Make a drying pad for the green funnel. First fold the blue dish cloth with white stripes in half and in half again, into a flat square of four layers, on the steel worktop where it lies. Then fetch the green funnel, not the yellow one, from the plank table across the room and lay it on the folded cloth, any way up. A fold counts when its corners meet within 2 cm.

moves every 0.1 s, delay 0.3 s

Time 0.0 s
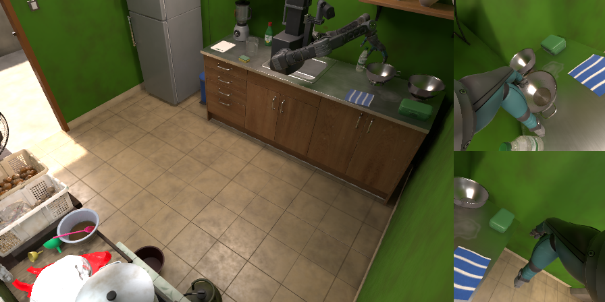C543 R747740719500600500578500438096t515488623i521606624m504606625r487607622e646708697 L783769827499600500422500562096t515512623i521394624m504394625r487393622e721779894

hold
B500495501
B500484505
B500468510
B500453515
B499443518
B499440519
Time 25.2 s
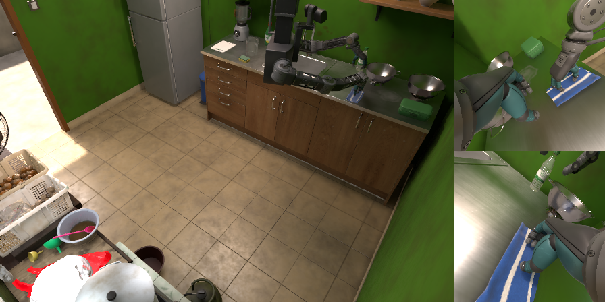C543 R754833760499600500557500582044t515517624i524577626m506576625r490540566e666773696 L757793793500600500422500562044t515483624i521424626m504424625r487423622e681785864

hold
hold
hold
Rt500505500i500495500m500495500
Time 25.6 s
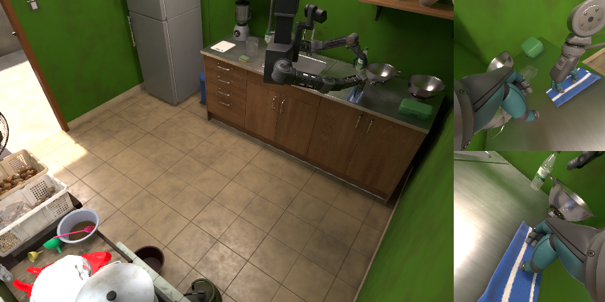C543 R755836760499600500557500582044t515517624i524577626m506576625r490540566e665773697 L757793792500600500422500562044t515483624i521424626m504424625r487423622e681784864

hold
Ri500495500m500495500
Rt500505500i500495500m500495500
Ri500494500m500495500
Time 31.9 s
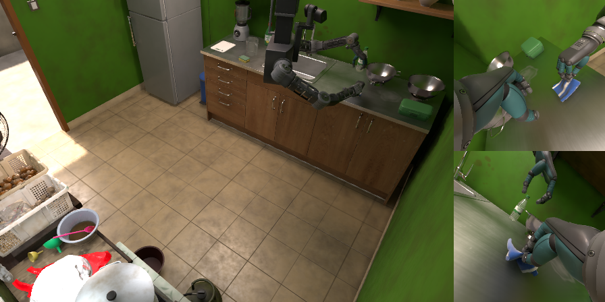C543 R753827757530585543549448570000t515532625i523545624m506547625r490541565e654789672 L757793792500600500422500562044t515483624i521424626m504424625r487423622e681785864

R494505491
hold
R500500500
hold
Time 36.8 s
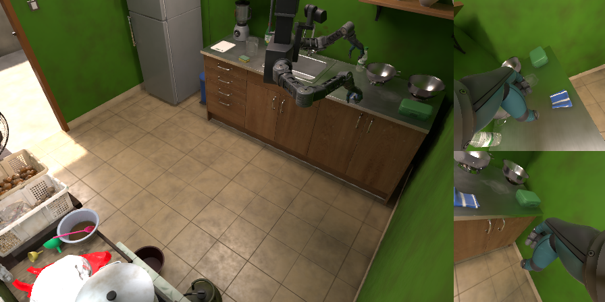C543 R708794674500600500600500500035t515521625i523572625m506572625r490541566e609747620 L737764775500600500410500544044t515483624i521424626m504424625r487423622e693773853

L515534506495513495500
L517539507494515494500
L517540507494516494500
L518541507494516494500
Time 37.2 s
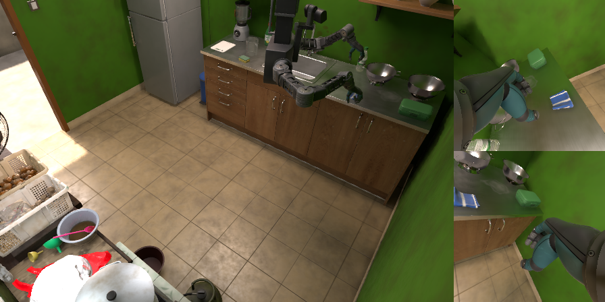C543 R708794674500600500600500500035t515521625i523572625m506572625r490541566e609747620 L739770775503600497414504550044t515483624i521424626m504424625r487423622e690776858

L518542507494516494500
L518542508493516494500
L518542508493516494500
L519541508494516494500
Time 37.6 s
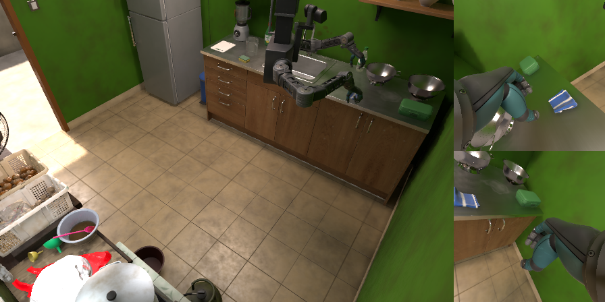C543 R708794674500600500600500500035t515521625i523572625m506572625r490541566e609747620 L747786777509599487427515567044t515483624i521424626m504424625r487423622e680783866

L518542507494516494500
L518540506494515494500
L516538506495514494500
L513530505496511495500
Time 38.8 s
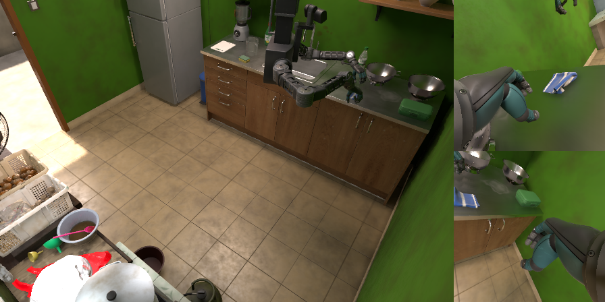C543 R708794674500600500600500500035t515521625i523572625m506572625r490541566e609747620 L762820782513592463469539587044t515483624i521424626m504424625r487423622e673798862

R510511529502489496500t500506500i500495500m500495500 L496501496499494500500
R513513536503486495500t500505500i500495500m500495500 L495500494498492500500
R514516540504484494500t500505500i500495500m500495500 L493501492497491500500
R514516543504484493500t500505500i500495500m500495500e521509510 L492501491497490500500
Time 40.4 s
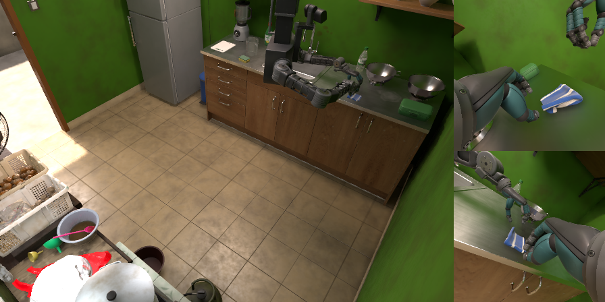C543 R730815729520595524569468565004t515537624i523556625m506556625r490540566e640761637 L753821771529588462433547557044t515483624i521424626m504424625r487423622e660806866

R514524530502494497500 L495510494
R512524523 L497510495
R510523516 L498509496
R507519511 L498507496
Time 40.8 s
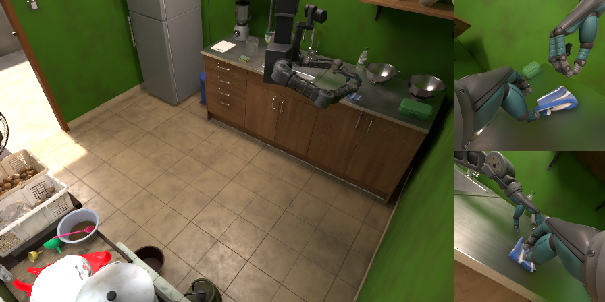C543 R737823745522592532554461575004t515537624i523556625m506556625r490540566e650770650 L751823768532587462429548551044t515483624i521424626m504424625r487423622e656812861

R504515506 L498506497
R502511503 L499505498
R501509501 L499505498
R501508501 L499504498
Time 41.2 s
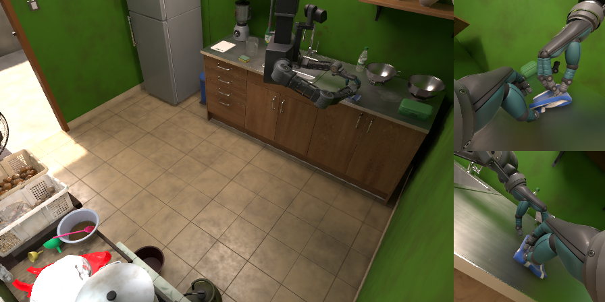C543 R741832751522592532553461575004t515537624i523556625m506556625r490540566e653777659 L750826766532587462429548551044t515483624i521424626m504424625r487423622e654814860

L499503499
hold
hold
hold
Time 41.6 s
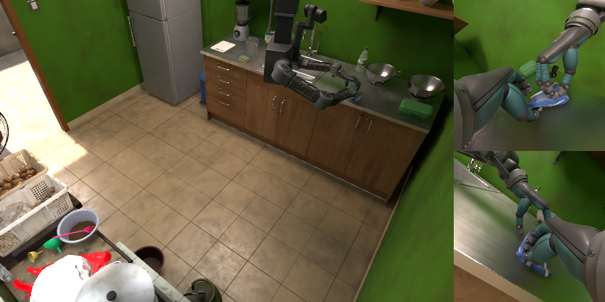C543 R741835752522592532553461575003t515538624i523556625m506556625r490540566e653780661 L749828765532587462429548551044t515483624i521424626m504424625r487423622e654814859

R499502500 L503502497
L507505494
R500502500t501498501 L509505492
Rt501497501 L510503492
L510501493500499500500
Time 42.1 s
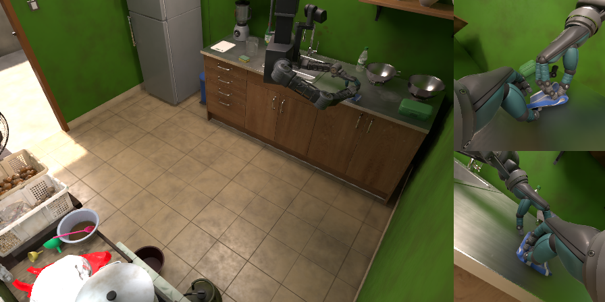C543 R741835752522592532553461575003t515539624i523556625m506556625r490540566e653780661 L750829765532587462429548551044t515483624i521424626m504424625r487423622e654815859

Rt500496501 L510501493
R499503500 L507504494
L505506496
Rt499496501 L503505498
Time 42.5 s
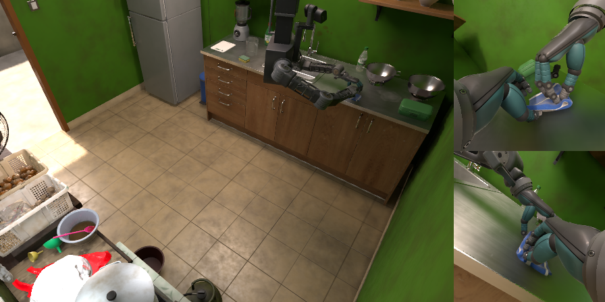C543 R741835752522592532553461575002t515539624i523556625m506556625r490540566e653781661 L753830762532587462429548551044t515483624i521424626m504424625r487423622e657816855

Rt499495501
hold
Lt499503501
Rt499495501 Lt499504501
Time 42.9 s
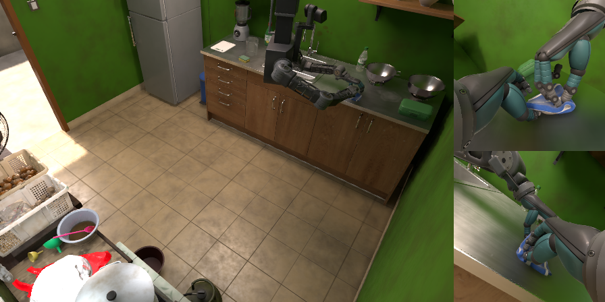C543 R741835752522592532553461575002t516539624i523556625m506556625r490540566e653781661 L756831760532587462429548551042t515481624i521424626m504424625r487423622e659816852

Rt499494501 L499503502
L498503505t499505500
L497503508
Rt499494502 L497502509t499506500
L496502510t498507500
R499503500t500499500i500499499m500498499 L496502509
Rt500505499i500497499m500496499r500500497 L495502509
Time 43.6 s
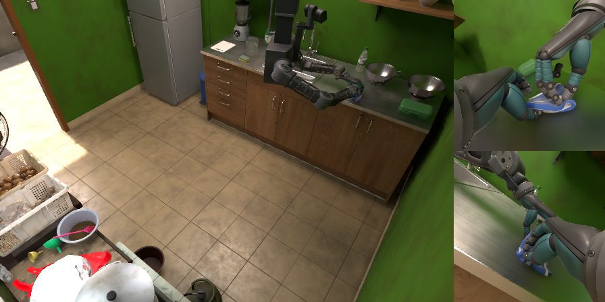C543 R741835752522592532553461575003t515538624i523556625m506556625r490540566e653781661 L756831761532587462429548551041t516480624i521424626m504424625r487423622e658816853

Rt500504499m500497499 L495503509t498506501
Rr500500497 L496503508
Rt500499500r500500497
Rr500501498 Lt498507500
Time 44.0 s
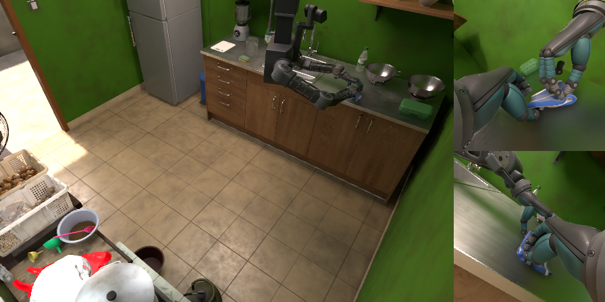C543 R741835752522592532553461575000t515540623i523555624m506554624r490540565e653781661 L755831764532587462429548551043t516482624i521424626m504424625r487423622e657815856

Rt500497501i500500501m500501501 Lt497508500
Rr500500501
Rt500497501i500501500r500500502 L499501501
Ri500500499 L496494503
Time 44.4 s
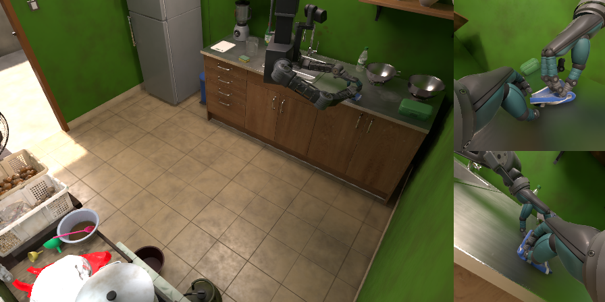C543 R741836752522592532553461575000t515542623i524554625m507554625r490541561e653781661 L754831766532587462429548551043t516482624i521424626m504424625r487423622e656814858

Rr500500502 L492487505
Ri500500501 L484483507500500498500t499502500
Ri500500501 L477485507499500497500t501496500
Rr500499501 L475489507499500497500t502495500
L478494506499500497500t502495500
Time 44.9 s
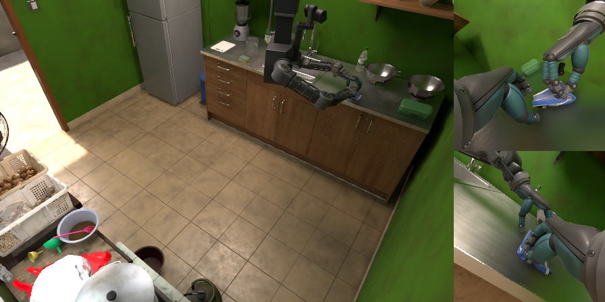C543 R741836752522592532553461575000t515542623i524554624m507554625r490541563e653781661 L753828767532587463428548551050t513488625i521424626m504424625r487423622e655813859

Rt500497501 L487497503
hold
hold
hold
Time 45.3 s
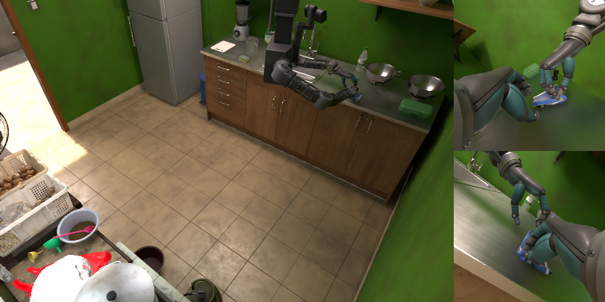C543 R741836752522592532553461575000t515541623i524554625m507554625r490540564e653781661 L744824770536585462430552550045t515484625i521424626m504424625r487423622e648813864

Rr500500501
Lt504498500i500496500
Lt530483498i502478498m500487503r500495501
Lt549462485i503456490m500461501r499483501
Lt546443468i505449480m500440488r497452491
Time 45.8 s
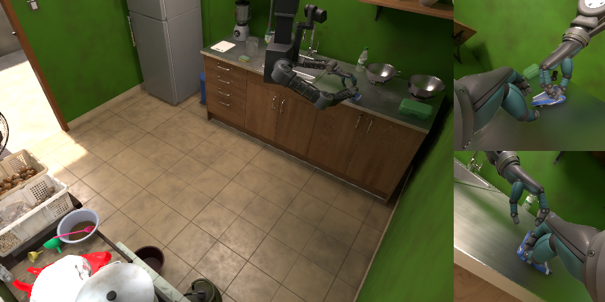C543 R741836752522592532553461575000t515541623i524554625m507554625r490540565e653781661 L743823771536585461431552550044t515483625i521424626m504424625r487423622e647813865

Lt517437457i504462478m500443476r496448483
Lt488448462m500466478r497462481
Lt486473480i501492492
Lt493493496i499501501m500498498
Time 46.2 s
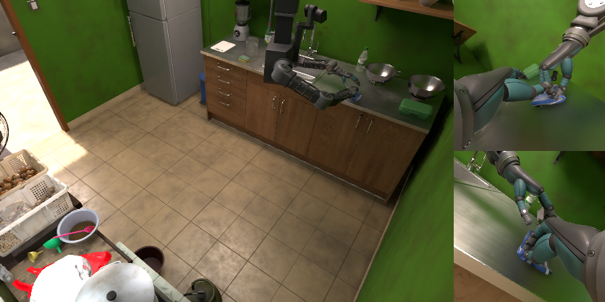C543 R741836752522592532553461575000t515541623i524554625m507554625r490540565e653781661 L743823771536585461431552550050t566446610i524380616m504382626r486399622e647813865

Lt500508507i493522518m500521515r500508506
Lt494522513i490557527m500568520r502548517
Lt483535511i494578519m501597487r505587495
Lt470542501i498565504m502575457r506581457
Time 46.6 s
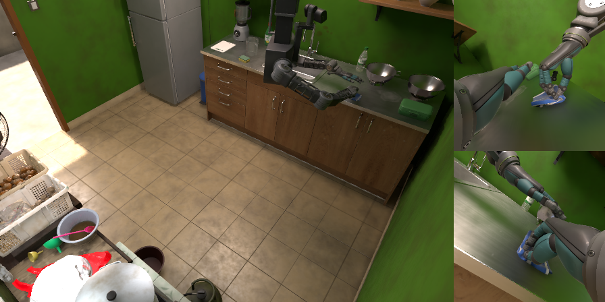C543 R741836752522592532553461575000t515541623i524554625m507554625r490540565e653781661 L743823771536585461431552550028t560398575i526361601m504349604r483362604e647813865

Lt472535493i501534497m501534453r505543452
Lt482521494i500509498r502510472
Li500502500m501502493
Lt496502497i500504499m501501498r500500494
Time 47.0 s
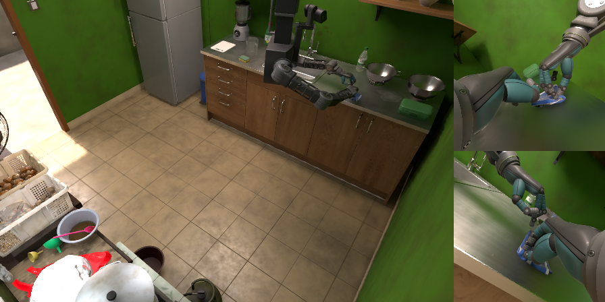C543 R741836752522592532553461575000t515541623i524554625m507554625r490540565e653781661 L743823771536585461431552550000t536439587i517445626m505453589r489457585e647813865

L500504500t497502499i500503499
L500511500t498502499
L500517500t499501499i500502499
L501519500i500501500
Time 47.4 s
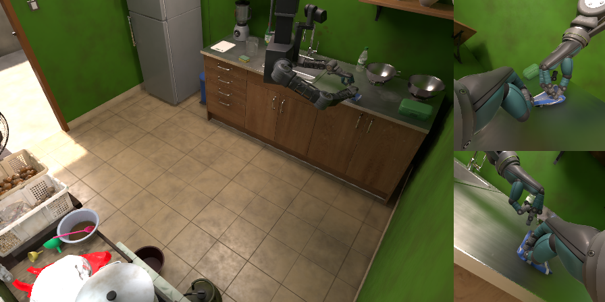C543 R741836752522592532553461575000t515541623i524554625m507554625r490540565e653781661 L743823771536585461431552550000t523454582i517449625m506456575r490460569e647813865

R500502500 L502518499
L504516498
L507512495
L512506492
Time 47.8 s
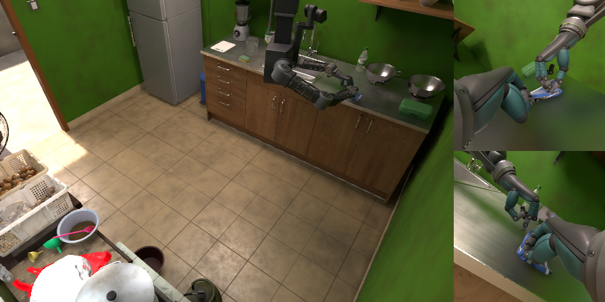C543 R741836752522592532553461575000t515541623i524554625m507554625r490540565e653781661 L743830771536585461431552550000t521455580i517452625m507457574r490460566e646814864

L514502490
L513500490
R499503500 L509501493
L507502496
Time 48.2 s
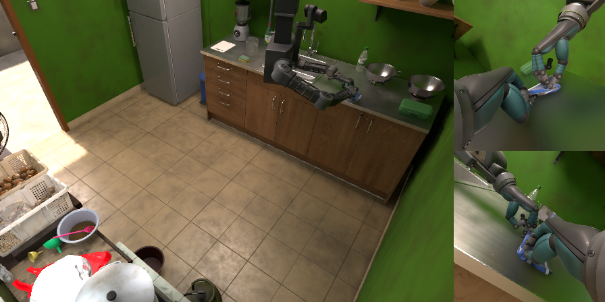C543 R741836752522592532553461575000t515541623i524554625m507554625r490540565e653781661 L747834768536585461431552550000t521455580i517452625m507457574r490460566e647816862

L504504497
L502505499
L500505500
hold
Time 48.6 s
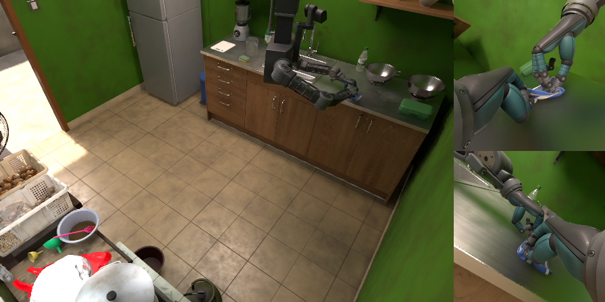C543 R741836752522592532553461575000t515542623i524554625m507554625r490540565e653781661 L751834765536585461431552550000t521455580i517452625m507457574r490460566e651816858

hold
L498503503
L497503506
L496503508
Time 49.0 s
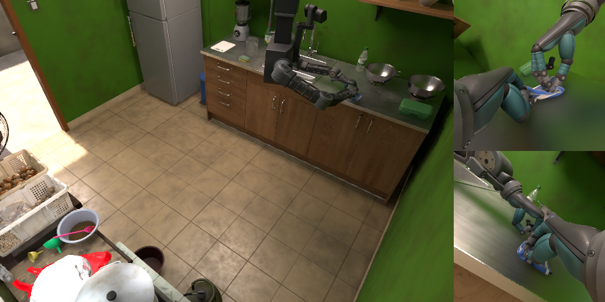C543 R741836752522592532553461575000t516542623i524554625m507554625r490540565e653781661 L751835765536585461431553550000t521455580i517452625m507457574r490460566e651817857

L496502509
L495502508
L495502508i500503499
L496502508
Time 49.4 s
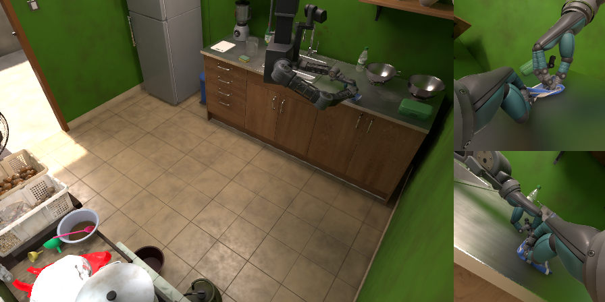C543 R741836752522592532553461575000t516542623i524554625m507554625r490540565e653781661 L750835767536585461431553550000t521455580i517450625m507457574r490460566e650816859

L496502508i501504499
L497502506
Li501504499
L499502501
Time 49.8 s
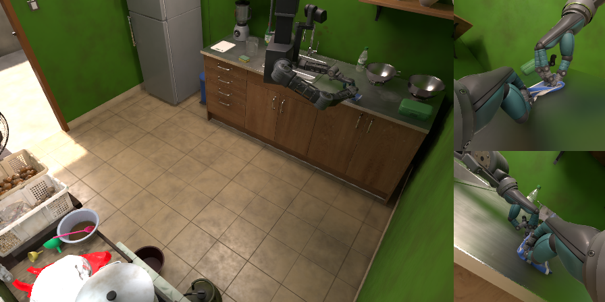C543 R741836752522592532553461575000t516542623i524554625m507554625r490540565e653781661 L749835770536585461431553550000t521455580i517450625m507457574r490460566e649815862

Li500503499
hold
L499502502
L500502503
L501502505
L502502505
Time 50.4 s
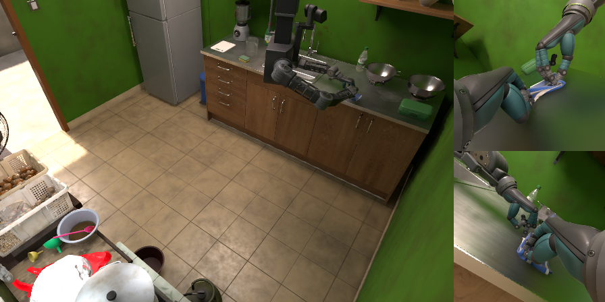C543 R741836752522592532553461575000t516542623i524554625m507554625r490540565e653781661 L748835771536585461431553550000t521455580i517452625m507457574r490460566e648814863

L501503504
hold
L498498502i500501500
L494491504
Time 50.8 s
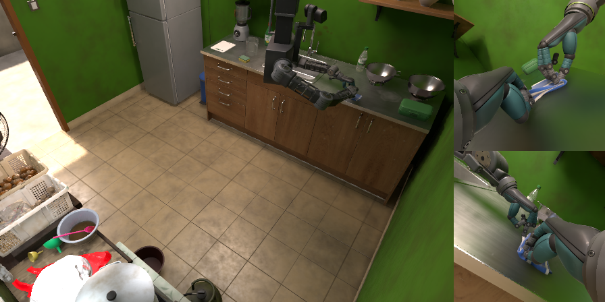C543 R741836752522592532553461575000t516542623i524554625m507554625r490540565e653781661 L749835772536585461431552550000t521456580i517453624m507457574r490460566e649813864

L491483504i500499500
L489479504
L491478501
L494479498
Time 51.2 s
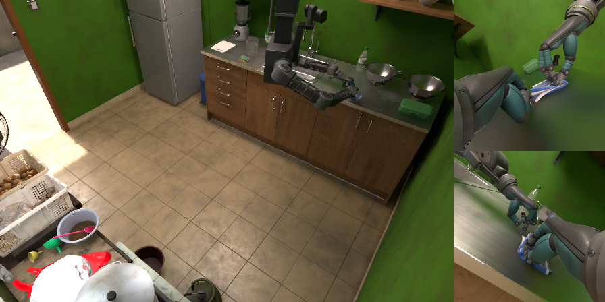C543 R741836752522592532553461575000t515542623i524554625m507554625r490540565e653781661 L748833773536585461431552550000t521456580i518454624m507457574r490460566e648812865

L498484496
L499492498
hold
hold
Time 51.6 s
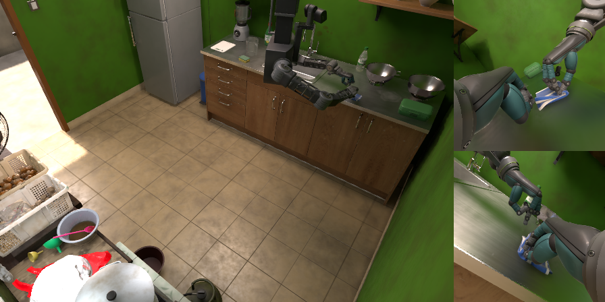C543 R741836752522592532553461575000t515542623i524554625m507554625r490540565e653781661 L745824773536585461431552550000t521456580i518455624m507457574r490460566e647811867

L500500500
hold
R500501501t500494501i500503500m500503500
R500500501t500489501i500508500m500508500
R500498500t500487501i500510500m500510500r500500501
R499497500t500487502i500508500m500508500
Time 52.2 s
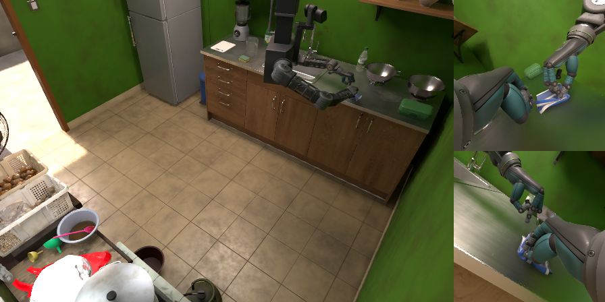C543 R741836752522592532553461575000t515542623i524554625m507554625r490540565e653781661 L745823773536585461431552550000t521456580i518455624m507457574r490460566e648811867

R499498499t500489502
R499497499t500491501
R499490498t500492501e501490495
R498480496499501500500t499493501e503480491
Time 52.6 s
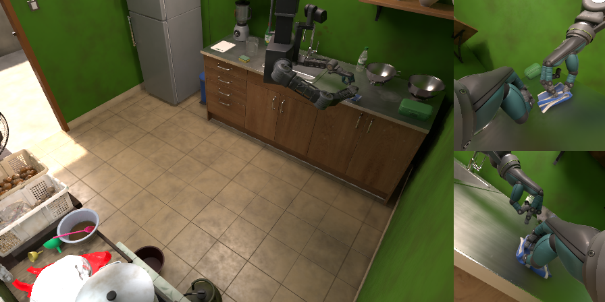C543 R741835752522592532553461575017t515532624i523564625m507565625r490540566e653780661 L745823773536585461431552550000t521456580i518455624m507457574r490460566e648811867

R495472489496505503500t500498501e504461485
R492470482494509506500t500503500e503449482
R490470476492512507500t500505499e499447481
R489473476492512507500
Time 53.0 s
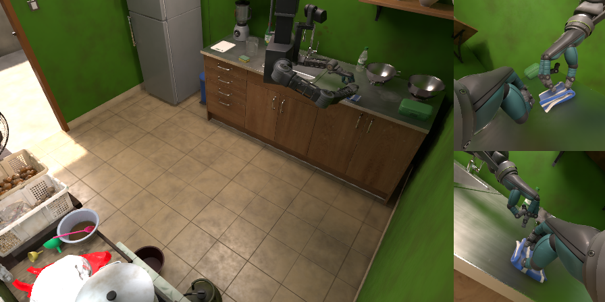C543 R740829751522592531554462575027t515524625i524565625m507565625r490540566e654776659 L745823773536585461431552550000t521456580i518455624m507457574r490460566e648811867

R491478481493511507500t500502500
R494484486495508505500
R497491493497504503500
hold
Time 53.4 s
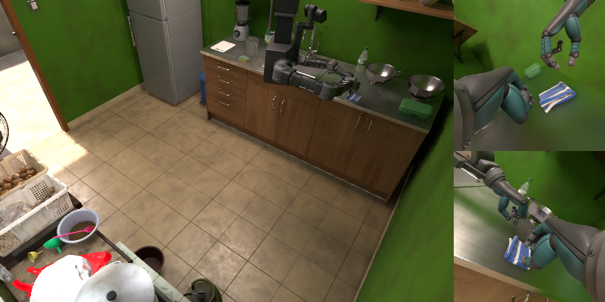C543 R736818741518597518568475568022t515528624i524565625m507566625r490540566e653758651 L745823773536585461431552550000t521456580i518455624m507457574r490460566e648811867

hold
hold
R503503508498500503500t500494500i500506500m500506500 L501490503503498502500
R507506515495501505500t500489500i500511500m500511500 L501478506505497505500
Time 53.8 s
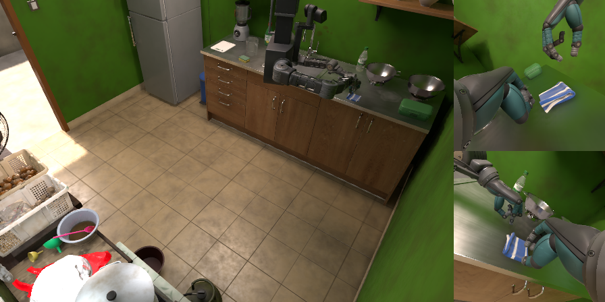C543 R735815738515598513573480565022t515528625i524565625m507566625r490540566e652753649 L745823773536585461431552550000t521456580i518455624m507457574r490460566e648811867

R511508520494501506500 L503463510508496508500
R512509520493501507500 L503456512510495510500
R511509520493500507500 L500451508510494511500
R510509521494500507500 L496450503509494511500
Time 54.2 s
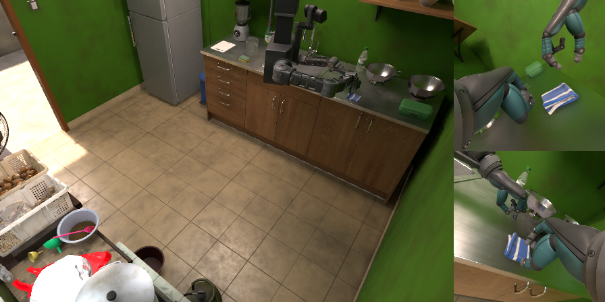C543 R737817741510599509574486566038t515521625i524573625m507574625r490540566e655753653 L745818775533588466427547550000t521456580i518455624m507457574r490460566e650810867

R508510520e513502531 L494450498508495510500
R507511520 L492450495507496510500
R507512518499500500500 L491450494506496510500
R506514517 L491451494507496510500
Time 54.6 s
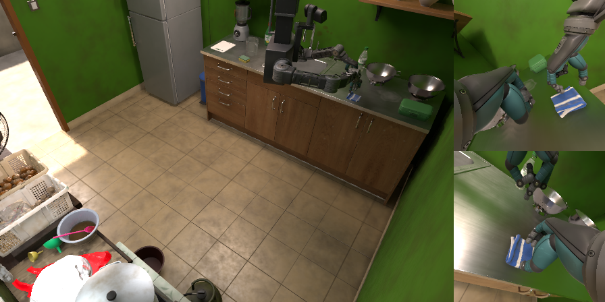C543 R741820749500600501575500566044t515518625i524576625m507576625r490540566e662754667 L744799778522596481418529550000t521456580i518455624m507457574r490460566e664802866

R503516513 L491451494507495510500
R500519508 L492453493507495510500e539465475
R497519504 L492461494505497508500e530462485
R495517504 L494470497504498506500e520466494
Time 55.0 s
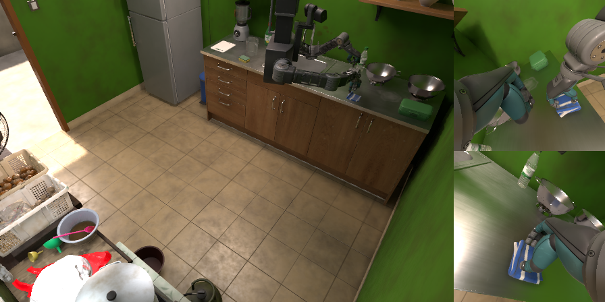C543 R743825756499600500575501566044t515518625i524576625m507576625r490540566e665756676 L740781776512599490413515548000t521456580i518455624m507457574r490460566e681793857

R495512504 L497483499e510478497
R496509502 L499493499501499501500
R498507501
R498507501 L500501500
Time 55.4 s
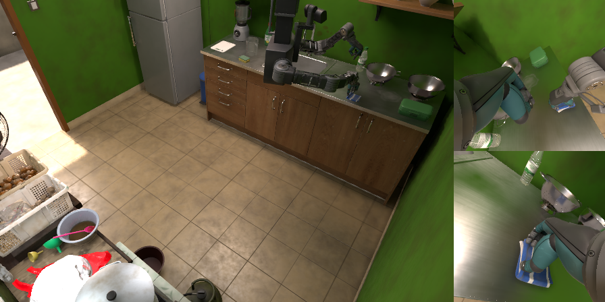C543 R743832758499600500575501566044t515518625i524576625m507576625r490540566e665760679 L737765775501600499410501544000t521456580i518455624m507457574r490460566e693779850

R499504501
hold
hold
hold
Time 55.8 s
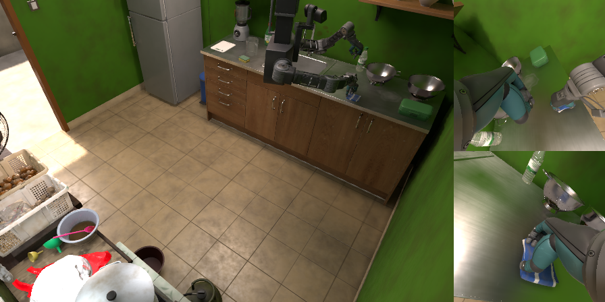C543 R741835759500600500575500566044t515518625i523576625m507576625r490540566e665762679 L737764774500600500410500543000t521456580i518455624m507457574r490460566e694777849

R499492500
R499483499e499488494
R497475492501501499500e499482487
R495473483502502498500
R492474473502503497500
R490477468503504497500
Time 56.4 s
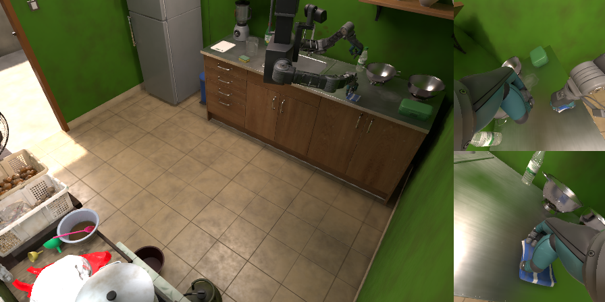C543 R741832759500600500575500566044t515518625i523576625m507576625r490540566e665760678 L737764775500600500410500543000t521456580i518455624m507457574r490460566e694777849

R489479466503504497500
R490481467503504497500e483488464
R492485473502503498500e486487474
R494489481502502499500e489492481
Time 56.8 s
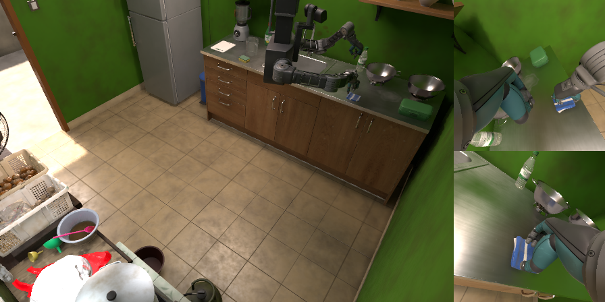C543 R738822750504600503578495563044t515518625i523576625m507576625r490540566e662753666 L737764774500600500410500543000t521456580i518455624m507457574r490460566e694777849

R497495490501501499500
hold
hold
hold
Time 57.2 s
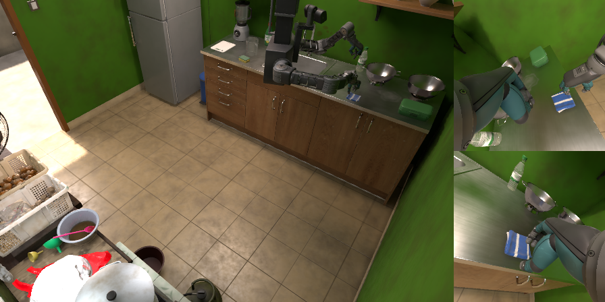C543 R735816739508600506580491559044t515518625i523576625m507576625r490540566e655749654 L737764774500600500410500543000t521456580i518455624m507457574r490460566e694777849

hold
R497497492500502501500t500505500i500499500m500499500
R493494482500505501500t501513498i500495499m500495499r500500498
R489490469499509501500t500505499i500498500m500499500r500500499
